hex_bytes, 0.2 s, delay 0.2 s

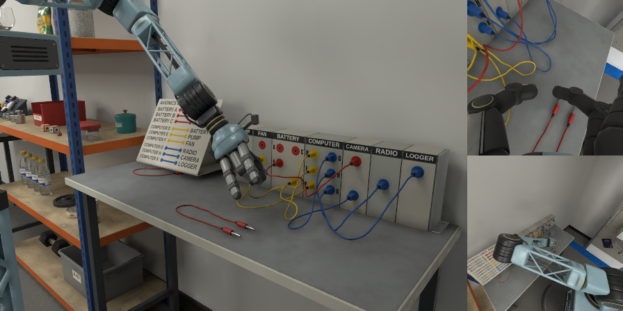R 71 298 923, 61 74 -28, -29 -12 -95, 24, tips 0 -25 158, 30 125 157, 0 22 160, -30 124 157. Base. Camera 412, 0 24 97, 100 1 0

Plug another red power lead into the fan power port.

6A788B7A9696845907D81800800800800800800800800800800800800800800800
